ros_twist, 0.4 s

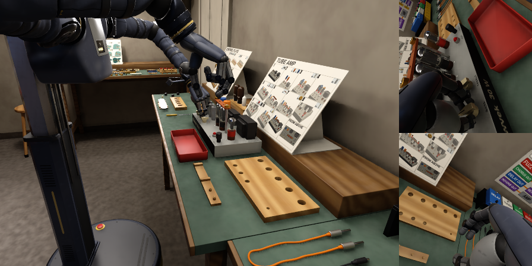R 459 -328 312, 0 0 -100, 100 0 0, 30, tips 15 24 124, 23 69 125, 6 70 125, -10 40 66, -21 39 60. L 478 219 79, 25 8 -97, -32 95 0, 10, tips 15 -35 124, 24 -62 126, 6 -57 125, -11 -43 55, -22 -42 51. Base. Camera 402 -915 450, 5 92 -38, 100 -6 0

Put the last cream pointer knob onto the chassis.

right_twist: {linear: {x: 0.000, y: 0.000, z: 0.000}, angular: {x: 0.00, y: 0.00, z: 0.00}}
right_gripper: {position: 0.030}
right_thumb: {thumb_x: 0.000, thumb_y: 0.000, thumb_z: 0.000}
right_index: {index_x: 0.000, index_y: 0.000, index_z: 0.000}
right_middle: {middle_x: 0.000, middle_y: 0.000, middle_z: 0.000}
right_ring: {ring_x: 0.000, ring_y: 0.000, ring_z: 0.000}
right_little: {little_x: 0.000, little_y: 0.000, little_z: 0.000}
left_twist: {linear: {x: 0.000, y: 0.000, z: -0.003}, angular: {x: 0.00, y: 0.00, z: 0.00}}
left_gripper: {position: 0.000}
left_thumb: {thumb_x: 0.001, thumb_y: 0.003, thumb_z: 0.000}
left_index: {index_x: 0.000, index_y: 0.000, index_z: 0.000}
left_middle: {middle_x: 0.000, middle_y: 0.000, middle_z: 0.000}
left_ring: {ring_x: 0.000, ring_y: 0.000, ring_z: 0.000}
left_little: {little_x: 0.000, little_y: 0.000, little_z: 0.000}
cmd_vel: {linear: {x: 0.000, y: 0.000}, angular: {z: 0.000}}
